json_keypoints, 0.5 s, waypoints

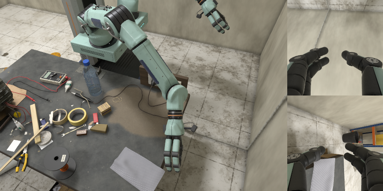R 724 -728 510, 30 -74 -60, -10 -65 75, 52, tips 0 -38 177, 15 36 178, -15 36 178. L 737 52 672, 78 -24 -58, 8 96 -28, 34, tips 0 29 177, 15 -27 178, -15 -28 178. Camera 776 -1068 1305, -30 59 -75, 91 41 -4
{"right": {"points": [687.1, -638.9, 582.0, 727.2, -704.4, 483.1, 720.1, -751.1, 537.1], "thumb": [0.0, -38.2, 176.8], "index": [15.2, 36.0, 177.8], "middle": [-15.2, 36.0, 177.9]}, "left": {"points": [642.8, 80.2, 741.7, 738.9, 77.7, 665.0, 734.4, 26.0, 680.0], "thumb": [0.0, 28.9, 176.7], "index": [15.2, -27.5, 177.9], "middle": [-15.2, -27.8, 177.7]}}

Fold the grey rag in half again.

{"right": {"points": [699.3, -601.9, 573.2, 722.4, -671.0, 471.3, 726.3, -715.7, 528.2], "thumb": [0.0, -38.4, 177.1], "index": [15.2, 36.7, 177.8], "middle": [-15.2, 36.6, 177.9]}, "left": {"points": [642.6, 80.2, 741.8, 738.7, 77.6, 665.1, 734.2, 25.9, 680.1], "thumb": [0.0, 29.7, 176.7], "index": [15.2, -28.0, 177.7], "middle": [-15.2, -28.1, 177.8]}}
